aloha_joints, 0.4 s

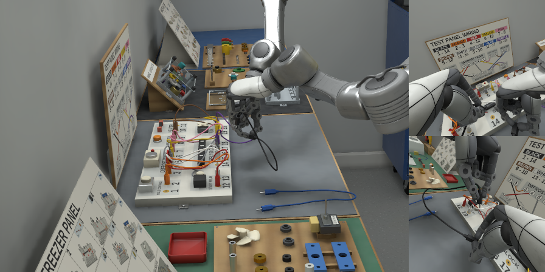R joints 93 37 -123 105 15 -22 118, 601 35 89, -12 19 -97, 84 55 0, 0, tips 18 41 123, 19 62 124, 7 47 75, -11 44 66. L joints 50 56 -68 123 16 -56 94, 632 104 170, 19 -36 -91, -97 8 -23, 0, tips 17 -39 134, 17 -60 135, 7 -48 68, -11 -47 60. Torso joints 802. Base. Camera 663 1783 734, 3 -94 -34, -100 -2 -5
[0.864, 0.979, -1.192, 2.152, 0.276, -0.979, 1.634, 0.00, 0.017, -0.039, 0.134, 0.017, -0.060, 0.135, 0.007, -0.048, 0.068, -0.011, -0.047, 0.060, 1.618, 0.652, -2.140, 1.830, 0.268, -0.391, 2.063, 0.00, 0.018, 0.041, 0.123, 0.019, 0.062, 0.124, 0.007, 0.047, 0.075, -0.011, 0.044, 0.066, 0.802, 0.000, 0.000, 0.000]

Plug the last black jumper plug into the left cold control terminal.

[1.100, 0.707, -1.343, 1.841, 0.540, -1.278, 1.501, 0.00, 0.021, -0.074, 0.117, 0.025, -0.026, 0.115, 0.007, -0.048, 0.068, -0.011, -0.047, 0.060, 1.446, 0.929, -1.960, 2.061, 0.186, -0.485, 2.218, 0.00, 0.019, 0.055, 0.117, 0.021, 0.050, 0.118, 0.007, 0.047, 0.073, -0.011, 0.044, 0.065, 0.802, 0.000, 0.000, 0.001]
